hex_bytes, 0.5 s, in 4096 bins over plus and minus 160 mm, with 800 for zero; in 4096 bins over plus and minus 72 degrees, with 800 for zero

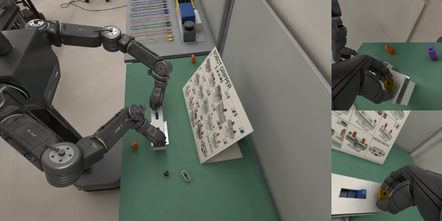R -86 787 368, 0 100 0, 90 0 -43, 21, tips 13 22 105, 20 56 105, 4 55 105, -8 36 47, -18 35 43. L -101 787 563, 0 100 0, 43 0 90, 19, tips 6 -23 104, 20 -56 106, 5 -54 104, -8 -36 47, -18 -35 43. Base. Camera 912, -5 83 56, 100 7 0

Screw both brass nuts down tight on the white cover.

8037FE80F8057FC40CACE8027DB80280280C80180082D8008008008007FD7FF80E80A8048147F18083A5AB681283E8038017D97FF8007DA7FF80180F81E800800800800800800
